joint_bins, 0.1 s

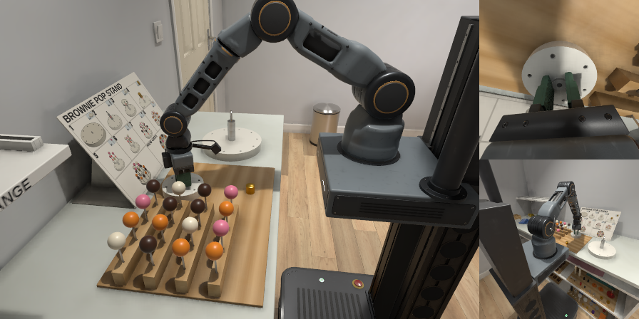R joints -7 52 89 0 38 158, 565 60 44, 1 0 -100, -48 88 0, 23. Torso joints 593. Base. Camera 295 760 539, 13 -85 -50, -99 -14 -1

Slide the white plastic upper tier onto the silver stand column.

128 127 128 128 129 128 0 128 128 128 128
